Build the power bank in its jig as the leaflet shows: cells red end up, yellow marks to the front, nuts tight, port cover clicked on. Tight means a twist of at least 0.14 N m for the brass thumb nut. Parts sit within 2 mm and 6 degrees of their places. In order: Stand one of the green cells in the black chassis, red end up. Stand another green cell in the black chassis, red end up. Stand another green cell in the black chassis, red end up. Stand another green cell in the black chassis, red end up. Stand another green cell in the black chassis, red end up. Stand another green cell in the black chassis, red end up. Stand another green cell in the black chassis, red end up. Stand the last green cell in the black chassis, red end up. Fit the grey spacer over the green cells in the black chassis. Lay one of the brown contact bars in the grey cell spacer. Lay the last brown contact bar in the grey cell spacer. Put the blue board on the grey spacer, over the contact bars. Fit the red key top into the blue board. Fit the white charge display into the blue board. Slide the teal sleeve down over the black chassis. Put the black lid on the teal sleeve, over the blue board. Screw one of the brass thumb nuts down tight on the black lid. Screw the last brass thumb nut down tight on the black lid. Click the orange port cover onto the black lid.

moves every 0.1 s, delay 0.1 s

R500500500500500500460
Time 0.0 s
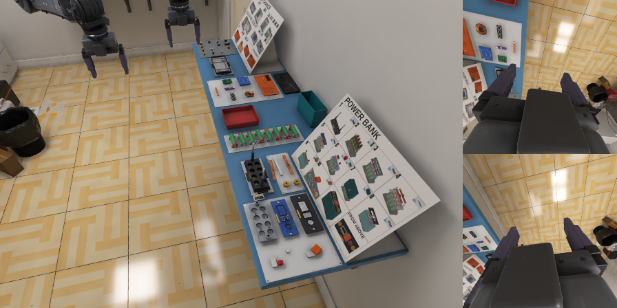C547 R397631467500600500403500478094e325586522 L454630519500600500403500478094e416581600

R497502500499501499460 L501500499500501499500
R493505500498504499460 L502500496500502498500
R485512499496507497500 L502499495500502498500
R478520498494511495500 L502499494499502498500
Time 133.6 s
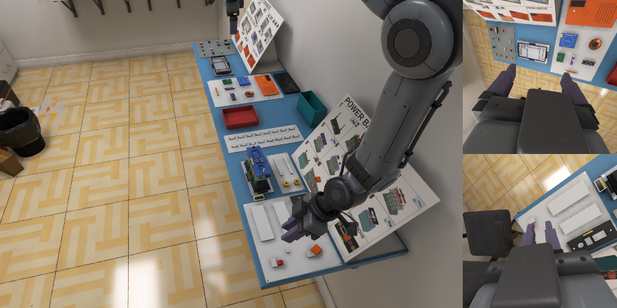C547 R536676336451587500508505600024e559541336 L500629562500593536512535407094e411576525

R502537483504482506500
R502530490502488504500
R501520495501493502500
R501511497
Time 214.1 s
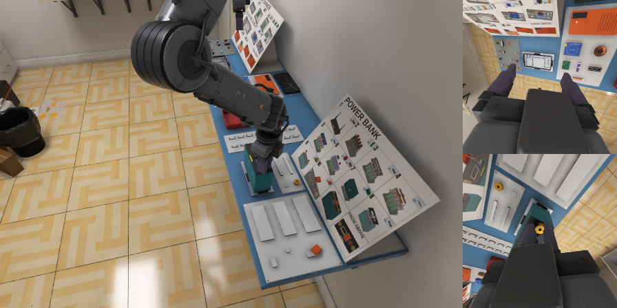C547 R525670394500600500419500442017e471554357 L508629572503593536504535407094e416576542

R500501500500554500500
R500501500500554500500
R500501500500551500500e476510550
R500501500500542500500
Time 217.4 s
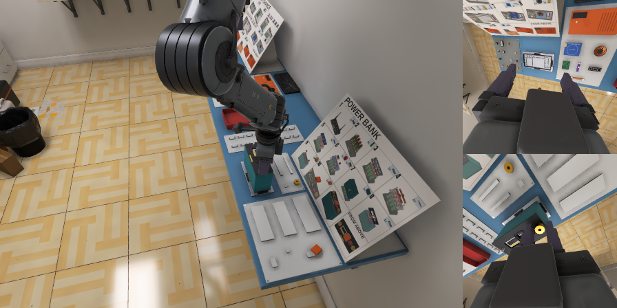C547 R525671394501600500510500401027e493550341 L508629572503593536504535407094e416576542

R500500500500447501500
R501500500500446500500
R500500500500446500500
R499500500500446500500
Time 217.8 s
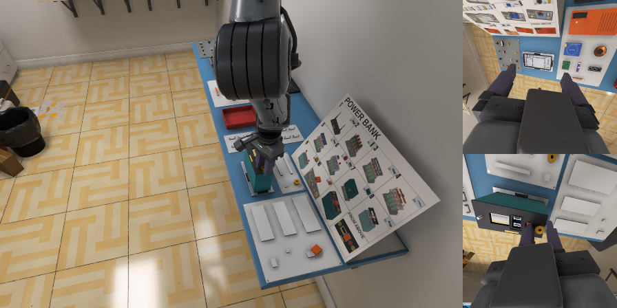C547 R525671394500600500580500440027e511547337 L508629572503593536504535407094e416576542

R500500500500446500500
R500500500500446500500
R500500500500446500500
R500500500500446500500
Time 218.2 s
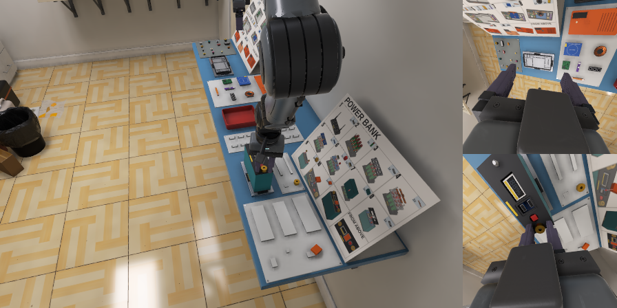C547 R525671394500600500600500508027e524545337 L508629572503593536504535407094e416576542

R500500500500445500500
R500500500500446500500
R500500500500446500500
R500500500500446500500
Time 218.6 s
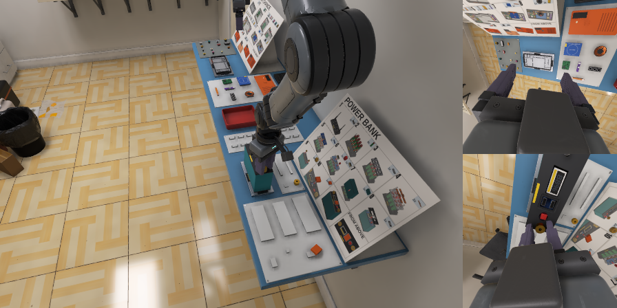C547 R525671394500600500560500580027e533545338 L508629572503593536504535407094e416576542

R500500500500446500500
R500500500500447500500
R500500500500454500500
R500500500500464500500
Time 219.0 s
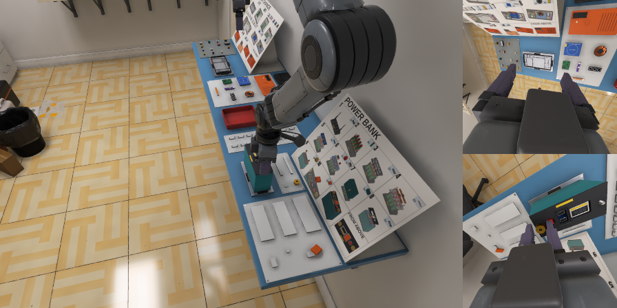C547 R525671394500600500487500599027e538544339 L508629572503593536504535407094e416576542

R500500500500479500500
hold
hold
R500500500500500500483
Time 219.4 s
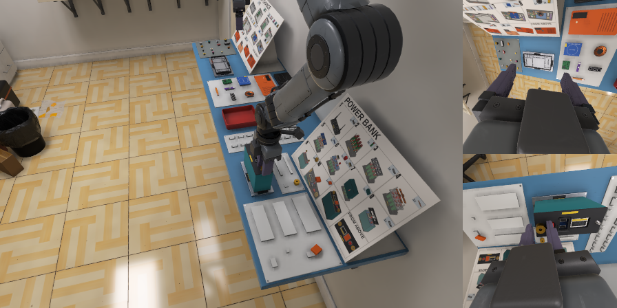C547 R525671394500600500469500595027e539544340 L508629572503593536504535407094e416576542

hold
hold
hold
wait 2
R500500500500502500500
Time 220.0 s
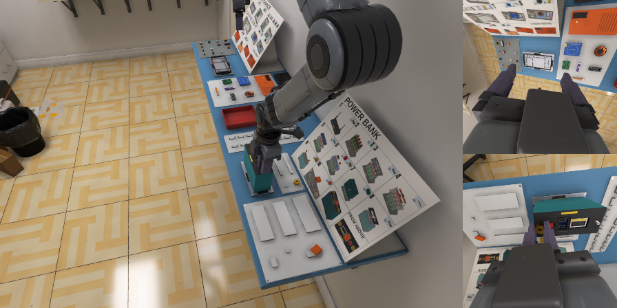C547 R525671394500600500469500595018e539544340 L508629572503593536504535407094e416576542

R500500500500513500500
R500500500500527500500
R500500500500540500500
R500500500500549500500
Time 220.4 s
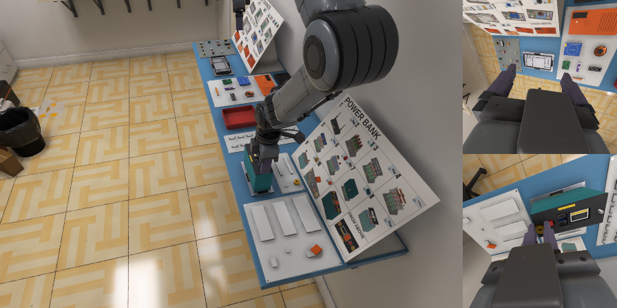C547 R525671394500600500506500600017e537545339 L508629572503593536504535407094e416576542

R500500500500553500500
R500500500500554500500
R500500500500554500500
R500500500500555500500
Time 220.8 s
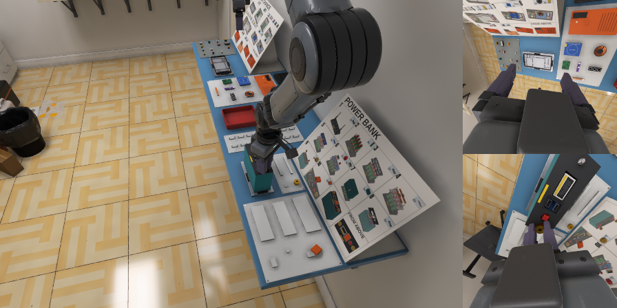C547 R525671394500600500577500564017e531545338 L508629572503593535504535407094e416576542

R500500500500554500500
R500500500500554500500
R500500500500555500500
R500500500500554500500
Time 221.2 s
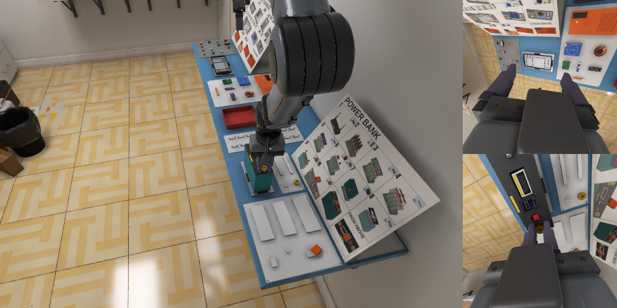C547 R525671394500600500599500485017e523546337 L508629572503593535504535407094e416576542

R500500500500554500500
R500500500501555500500e466503501
R500500500501554500500
R500500500500554500500
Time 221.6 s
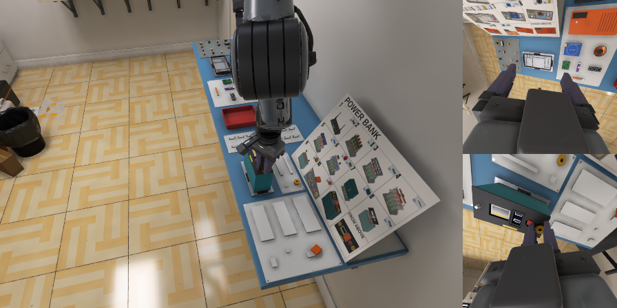C547 R525671394500600500547500412017e508547337 L508629572503593535504535407094e416576542

R500500500500554500500
R500500500500554500500
R500500500500554500500
R501500500501554500500
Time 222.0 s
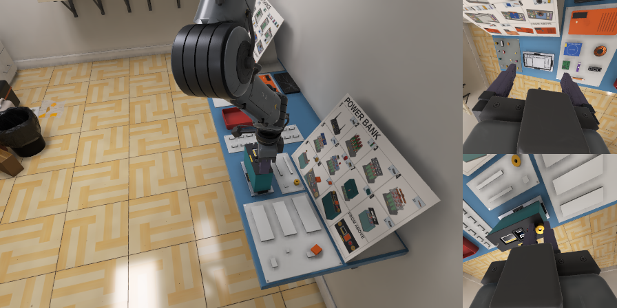C547 R525671394500600500466500406017e489551344 L508629572503593536504535407094e416576542

R501500500501554500500e456509528
R501500500500554500500
R501500500500554500500
R500500500500554499500e463510543
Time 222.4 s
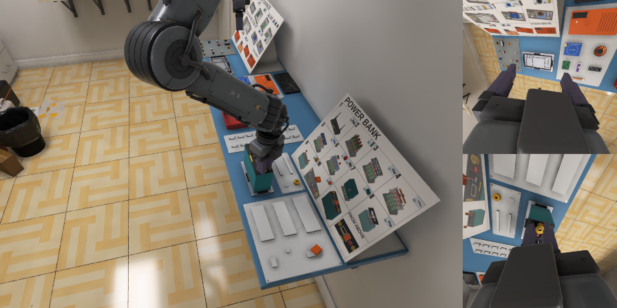C547 R525671394500600500412500452017e469555359 L507629572503593536504535407094e416576542

R501500499500554500500
R501500499500553500500
R500500499500546500500e480508544
R500500499500536500500
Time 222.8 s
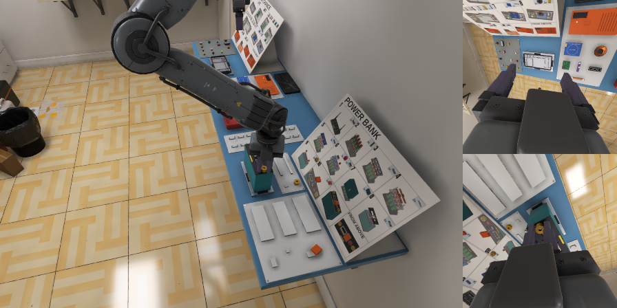C547 R525671394500600501404500528017e457560380 L507628572503593536504535407094e416576542

R500500499499520500500
R500500499499506500500
R500500499500501500500
hold
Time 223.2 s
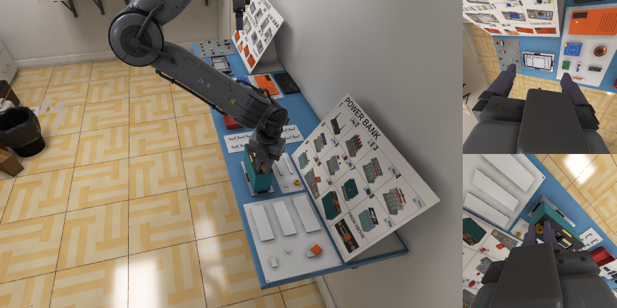C547 R525671394500600500411500546017e455560385 L508629572503593536504535407094e416576542

hold
R500500500500499500515
R500500500500499500510
hold
hold
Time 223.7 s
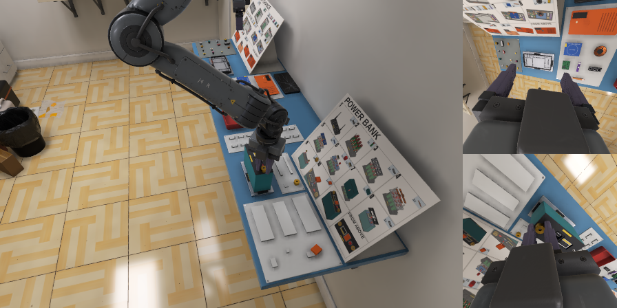C547 R525671394500600500411500545033e455560385 L508629572503593536504535407094e416576542

R500500500500498500500
R500500500500488500500
R501500500500474500500
R501500499500460500500e517492457
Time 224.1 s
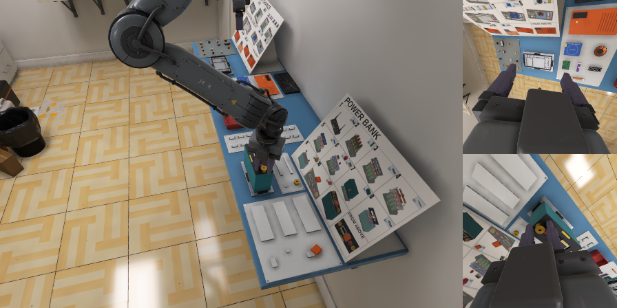C547 R525671394500600500402500519027e457560379 L508629572503593536504535407094e416576542

R500500500500451500500
R500500500500447500500e531488449
R500500501500446500500
R500500500500446500500
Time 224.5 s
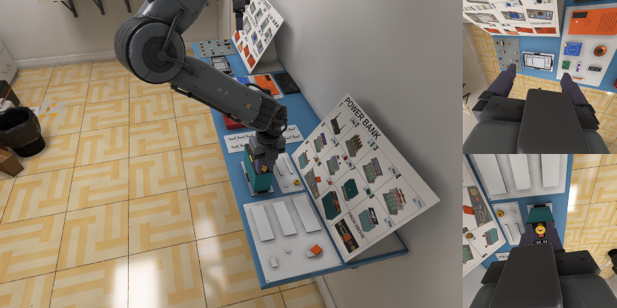C547 R525671394500600500419500441027e470555358 L508629572503593536504535407094e416576542

R499500500500446500500e543489461
R500500500500446500500
R501499500500446500500
R500499501500446500500
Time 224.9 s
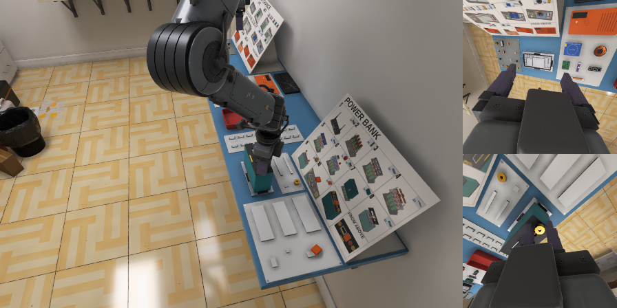C547 R525671394501600500479500402027e490550343 L508629572503593536504535407094e416576542

R499500500500446500500
R500500500500446501500
R500500500500446501500
R500500500500446500500
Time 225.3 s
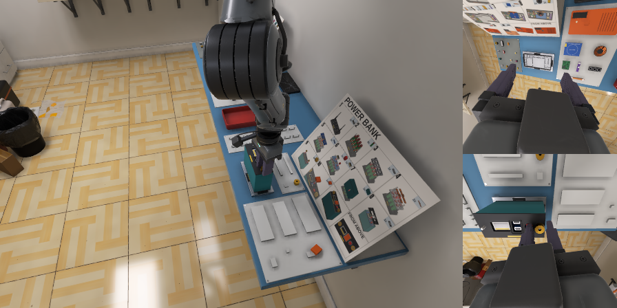C547 R525671394500600500566500425027e509548337 L508629572503593536504535407094e416576542

R500500500500446500500
R500500500500446500500
R500500500500446500500
R499500500500446500500
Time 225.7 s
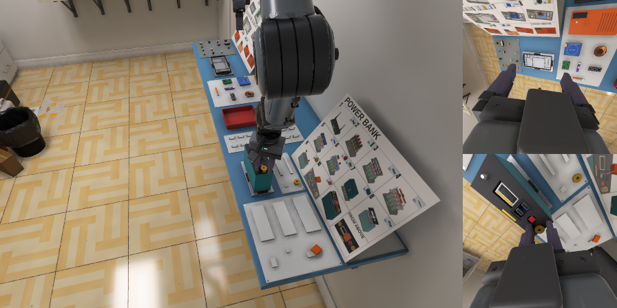C547 R525671394500600500600500499027e522546337 L508629572503593536504535407094e416576542

R500500501500446500500
R500500501500446500500
R500500500500446500500
R500500500500446500500
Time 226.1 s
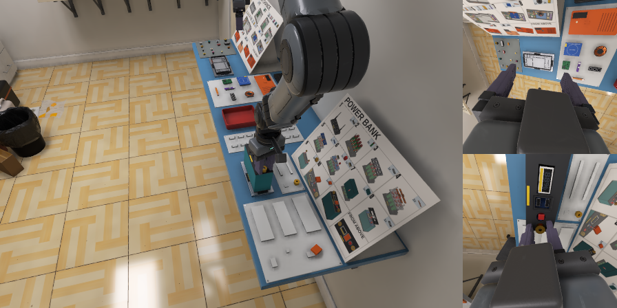C547 R525671394500600500569500573027e531545338 L508629572503593536504535407094e416576542

R500500500500446500500
R500500500500446500500
R500500500500446500500
R500500500500454500500
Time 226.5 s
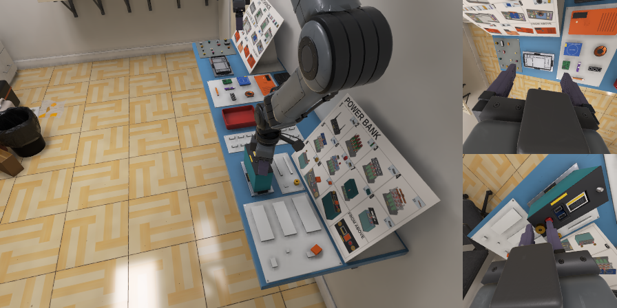C547 R525671394500600500494500600027e537545339 L508629572503593536504535407094e416576542

R500500500500464500500
R500500500500479500500
hold
hold
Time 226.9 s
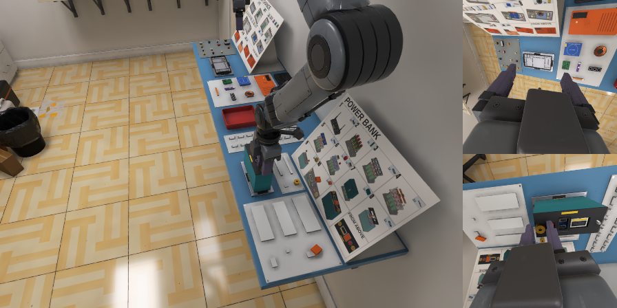C547 R525671394500600500469500595027e539545340 L508629572503593536504535407094e416576542

R500500500500500500483
hold
hold
hold
hold
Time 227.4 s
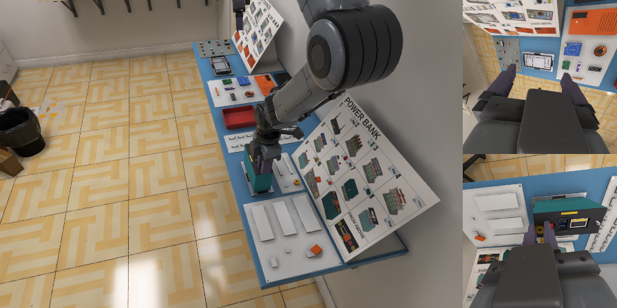C547 R525671394500600500469500595018e539545340 L508629572503593536504535407094e416576542

hold
R500500500500502500500
R500500500500513500500
R500500500500526500500
R500500500500540500500
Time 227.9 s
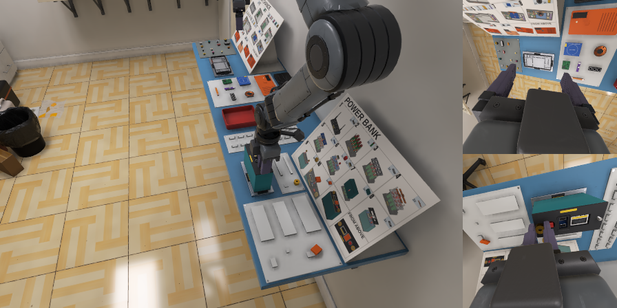C547 R525671394500600500496500600017e538545339 L508629572503593536504535407094e416576542

R500500500500550500500
R500500500500553500500
R500500500500554500500
R500500500500554500500
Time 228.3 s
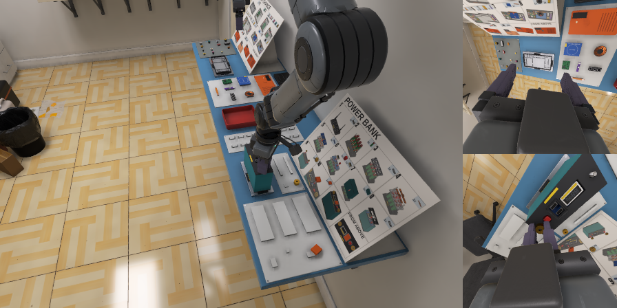C547 R525671394500600500563500578017e533545338 L508629572503593536504535407094e416576542

R500500500500554500500
R500500500500555500500
R500500500500555500500
R500500500500554500500
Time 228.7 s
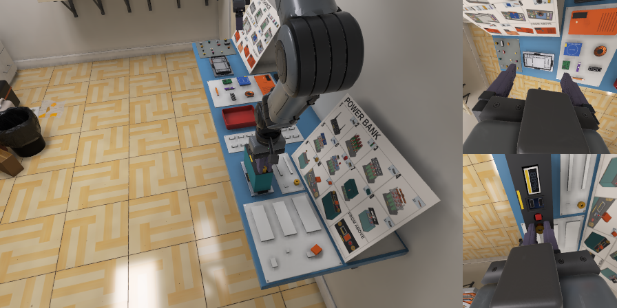C547 R525671394500600500600500495017e526546337 L508629572503593535504535407094e416576542

R500500500501554500500
R500500500501554500500
R500500500500554500500
R500500500500554500500
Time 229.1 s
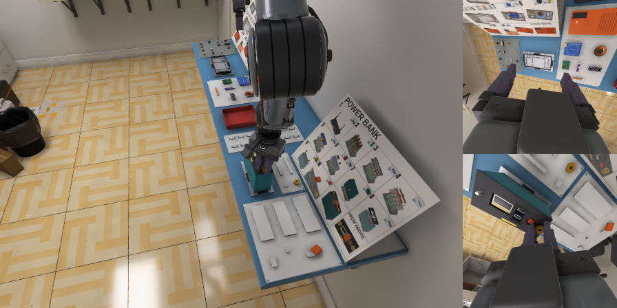C547 R525671394500600500572500430017e514547337 L508629572503593535504535407094e416576542

R500500500500554500500
R500500500500554500500
R500500500500554500500
R500500500501554500500
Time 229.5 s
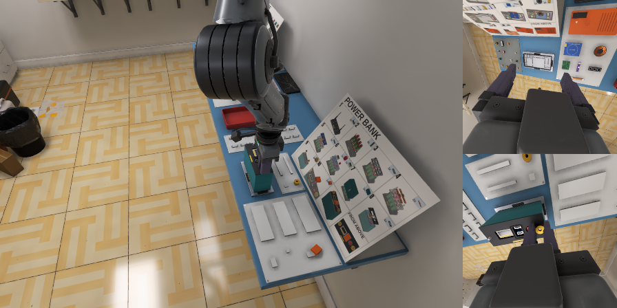C547 R525671394500600500497500400017e496550340 L508629572503593535504535407094e416576542

R500500500501554500500
R500500500500554500500
R501500500500554500500
R501500500500554500500
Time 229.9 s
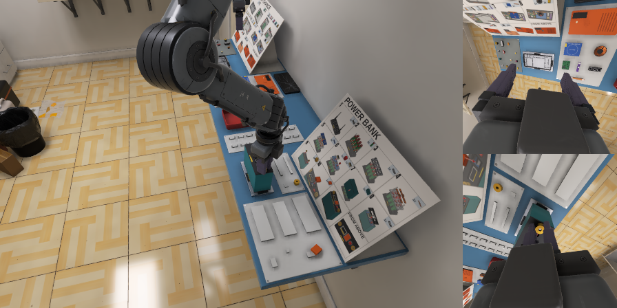C547 R525671394500600500417500444017e475554353 L507629572503593536504535407094e416576542

R501500500500554500500e462510542
R501500500500554500500
R501500500500553500500e471510548
R501500500500545500500
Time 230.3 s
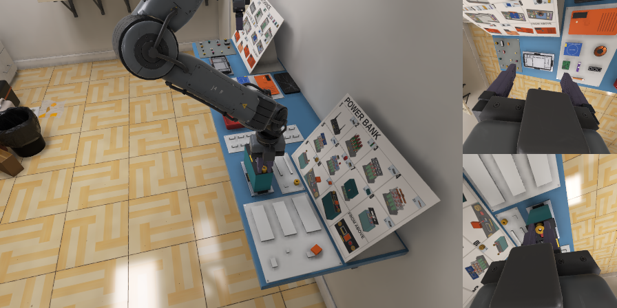C547 R525671394500600500401500513017e460558373 L507629572503593536504535407094e416576542

R501500500500535500500e482509549
R500500500500521500500
hold
hold
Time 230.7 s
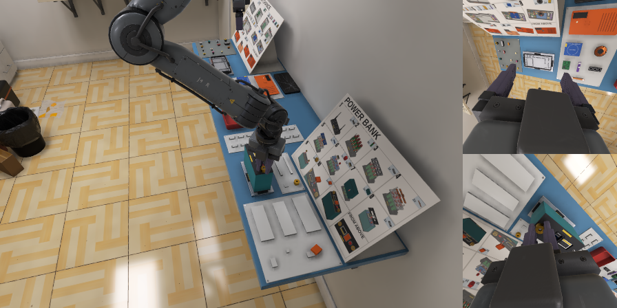C547 R525671394500600500411500546017e455561387 L508629572503593536504535407094e416576542

hold
R500500499500500500515
R500500499500500500510
hold
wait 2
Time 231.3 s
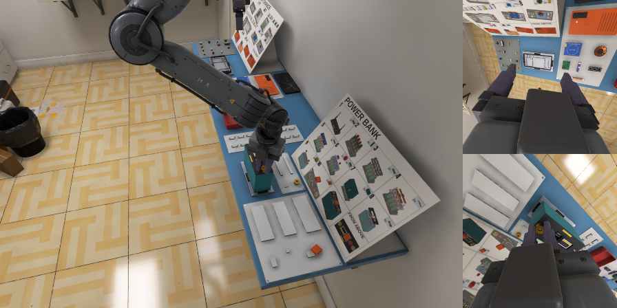C547 R525671394500600500411500546027e455561387 L508629572503593536504535407094e416576542

hold
R501500501500498500500
R501500501500487500500
R500500500500474500500
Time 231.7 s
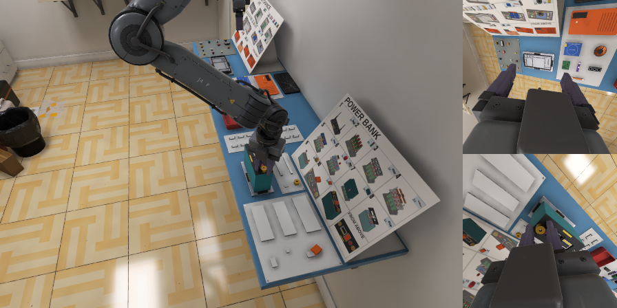C547 R525671394500600500409500542027e456561384 L508629572503593536504535407094e416576542

R500500499500460500500
R500500500500450500500
R500500500500447500500e528489448
R499500500500446500500
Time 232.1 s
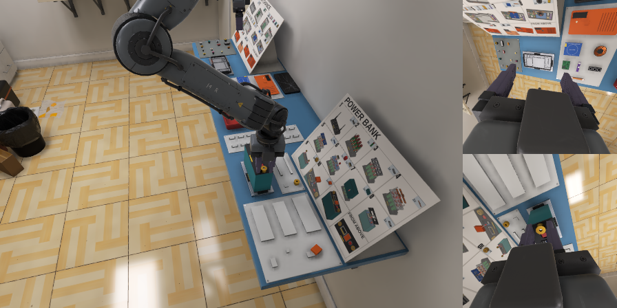C547 R525671394500600500405500469027e465557365 L508629572503593535504535407094e416576542

R500500500500446500500
R500500501501447500500e542489460
R500500500500446500500
R500500499500446500500
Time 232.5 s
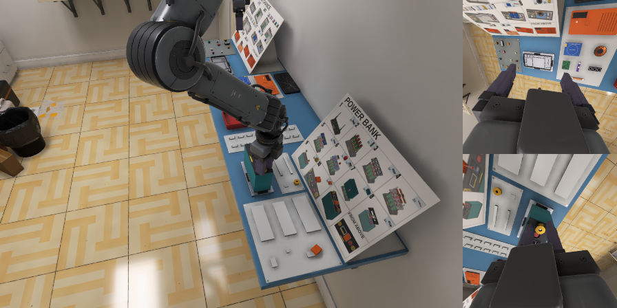C547 R525671394501600500460500409027e483552347 L508629572503593535504535407094e416576542

R500500501500447500500
R500500500500447500500
R500500500500446501500
R500499500500446501500
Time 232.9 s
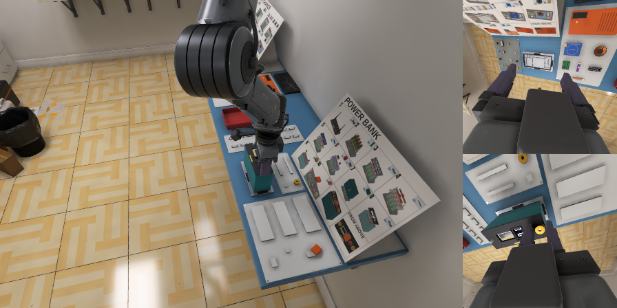C547 R525671394501600500530500405027e502549339 L508629572503593536504535407094e416576542

R500499501500446500500
R500500500500446500500
R500500500500446500500
R500500500500446500500
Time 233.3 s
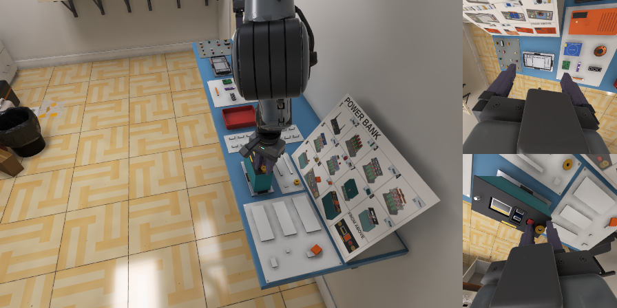C547 R525671394500600500591500458027e518546337 L508629572503593536504535407094e416576542

R499500500500446500500
R500500500500446500500
R500500500500446500500
R500500501500446500500
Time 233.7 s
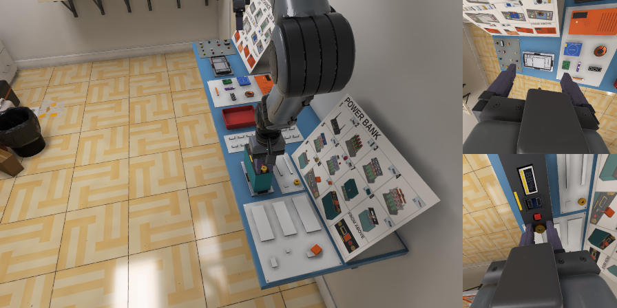C547 R525671394500600500592500539027e529546337 L508629572503593536504535407094e416576542

R500500500500446500500
R500500500500446500500
R500500500500446500500
R500500501500447500500
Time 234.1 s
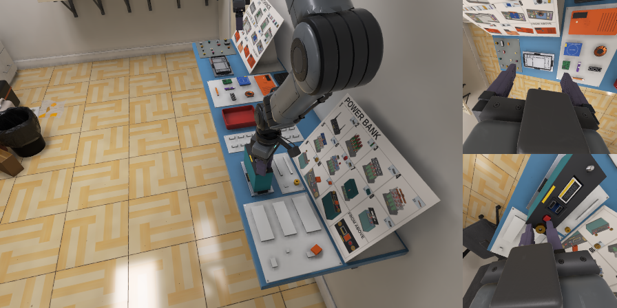C547 R525671394500600500533500594027e536545339 L508629572503593536504535407094e416576542

R500500500500454500500
R500500500500464500500
R500500500500479500500
hold
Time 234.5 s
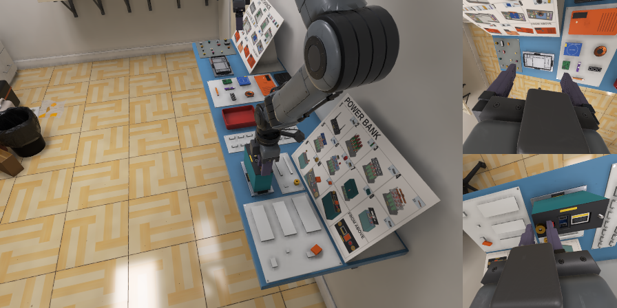C547 R525671394500600500472500596027e539545340 L508629572503593536504535407094e416576542

R499500500500499500500
R499500500500500500483
R500500500
hold
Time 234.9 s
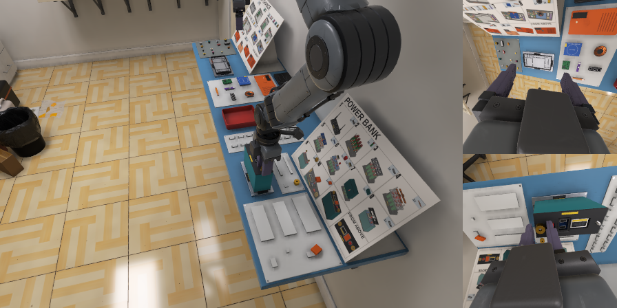C547 R525671394500600500469500595027e539545340 L508629572503593536504535407094e416576542

hold
hold
hold
R500500499500501500500
